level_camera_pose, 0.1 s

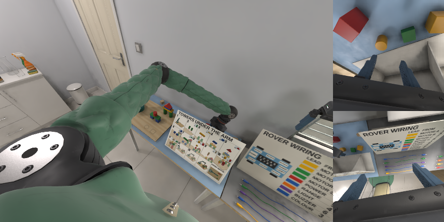R 567 356 239, 0 100 0, 84 0 -55, 110. L 312 695 476, -40 91 -13, 21 -4 -98, 55. Base. Head 33 44. Camera 1512, -1 70 72, 100 1 0
R642589310500600500584500445110 L578674369460591487521496402055 B500500500 E500500

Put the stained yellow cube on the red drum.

L588677361457589484530497405055
